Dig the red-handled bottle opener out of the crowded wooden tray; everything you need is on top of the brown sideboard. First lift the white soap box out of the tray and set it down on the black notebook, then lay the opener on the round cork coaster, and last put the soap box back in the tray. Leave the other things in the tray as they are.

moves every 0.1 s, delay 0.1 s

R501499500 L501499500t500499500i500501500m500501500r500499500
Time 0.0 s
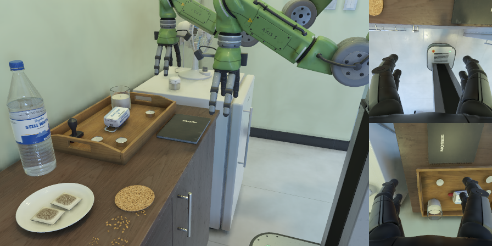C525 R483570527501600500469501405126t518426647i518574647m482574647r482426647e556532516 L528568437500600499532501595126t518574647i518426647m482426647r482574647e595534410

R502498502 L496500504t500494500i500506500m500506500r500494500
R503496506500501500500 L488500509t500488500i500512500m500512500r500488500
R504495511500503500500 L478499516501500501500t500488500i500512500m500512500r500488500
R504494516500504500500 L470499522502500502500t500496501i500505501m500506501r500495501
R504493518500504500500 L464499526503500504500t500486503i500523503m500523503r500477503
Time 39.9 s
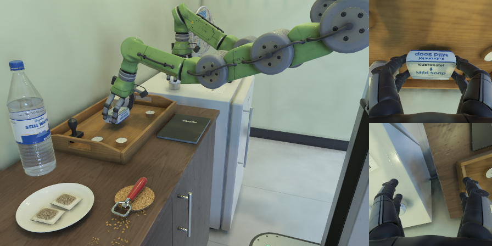C525 R496587566501600500443501418126t518426647i518574647m482574647r482426647e562551535 L438604499468594512468501405085t518552647i518451647m482451647r482551647e524550452

L502499498
hold
L502498498
L502498498
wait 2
L503505497
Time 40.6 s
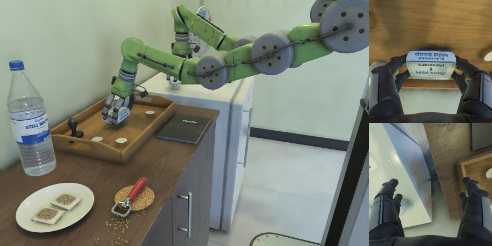C525 R496587566501600500443501418126t518426647i518574647m482574647r482426647e562551535 L438604498467594512468501405085t518552647i518451647m482451647r482551647e524551452

L503512497
L503513497
L502509498
L502507498
L502504499
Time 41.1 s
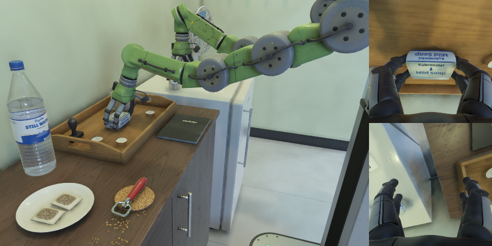C525 R496587566501600500443501418126t518426647i518574647m482574647r482426647e562551535 L438610498468594512468500405085t518552647i518451647m482451647r482551647e525552451

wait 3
Lt500487500i500521499m500521499r500478499
Lt500496500i500507500m500507500r500493500
Lt500501500i500499500m500499500r500501500
Lt500501500i500499500m500499500r500501500
Lt500501500i500498500m500498500r500501500
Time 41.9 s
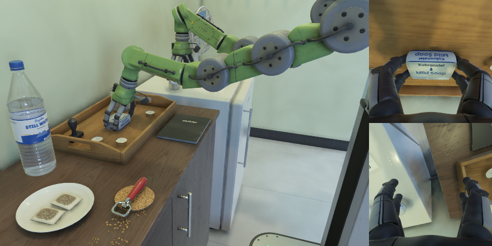C525 R496587566501600500443501418126t518426647i518574647m482574647r482426647e562551535 L438611498468594512468501405089t518554646i518449646m482449646r482554646e525552451

Lt500502500i500498500m500498500r500501500
Lt500505500i500494500m500494500r500505500
Lt500507500i500492500m500492500r500509500
Lt500505500r500507500
Lt500502500r500502500
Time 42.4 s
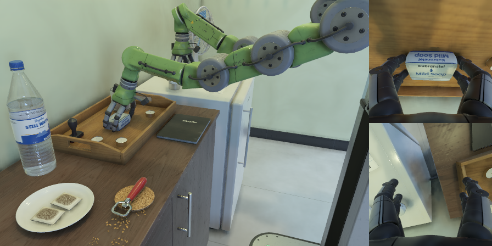C525 R496587566501600500443501418126t518426647i518574647m482574647r482426647e562551535 L438611498468594512468501405102t518560646i518442646m482442647r482560647e525552451

L501498498i500499500
Lr500498500
hold
hold
L502497499
L502495499
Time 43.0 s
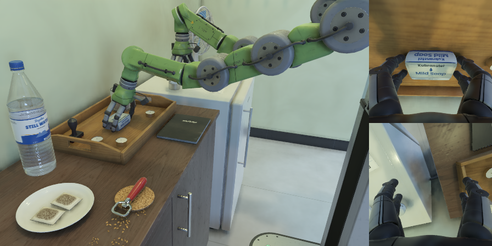C525 R496587566501600500443501418126t518426647i518574647m482574647r482426647e562551535 L438611498468594512468501405105t518561646i518440646m482440647r482560646e525552451

L502492499
L502483498
L502474498
L504465497
L507459495
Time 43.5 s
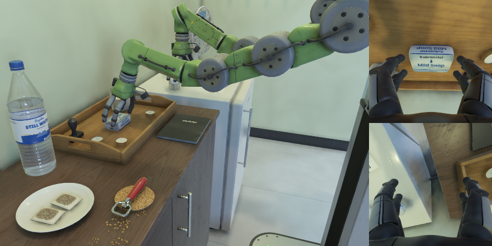C525 R496587566501600500443501418126t518426647i518574647m482574647r482426647e562551535 L438604498467594512468501405105t518561646i518440646m482440647r482560646e525552451

L513456492
L519455488
L525459485
L528465484
L527472485
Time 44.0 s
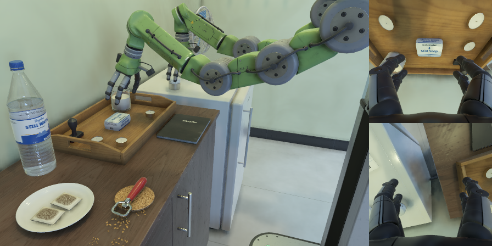C525 R496587566501600500443501418126t518426647i518574647m482574647r482426647e562551535 L446581493467593512468501405105t518561646i518440646m482440646r482560646e527555450

L523476486
L518481488
L514485490
L509492494
hold
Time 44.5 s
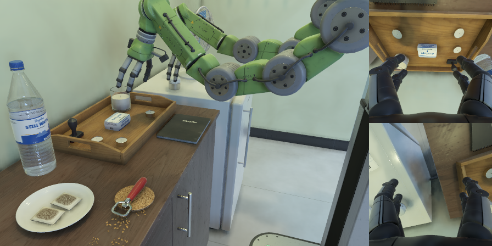C525 R496587566501600500443501418126t518426647i518574647m482574647r482426647e562551535 L457569487467593512468501405105t518561646i518440646m482440646r482560646e531558448

L501499499
hold
hold
hold
hold
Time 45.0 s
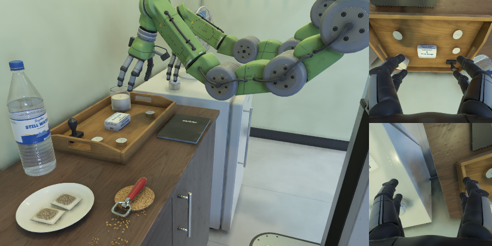C525 R496587566501600500443501418126t518426647i518574647m482574647r482426647e562551535 L458569487468594512468501405105t518561646i518440646m482440646r482560646e531557448

hold
hold
hold
hold
hold
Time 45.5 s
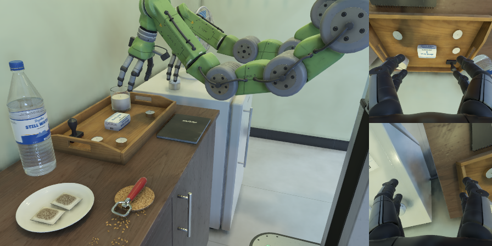C525 R496587566501600500443501418126t518426647i518574647m482574647r482426647e562551535 L458569487468594512468501405105t518561646i518440646m482440646r482560646e530557448

hold
hold
hold
hold
hold
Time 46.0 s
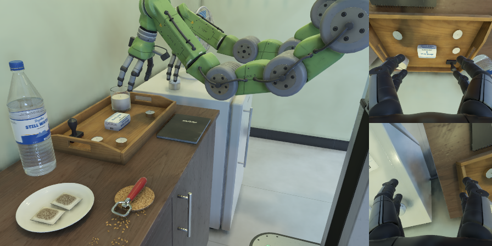C525 R496587566501600500443501418126t518426647i518574647m482574647r482426647e562551535 L458569487468594512468501405105t518561646i518440646m482440646r482560646e530557448

done
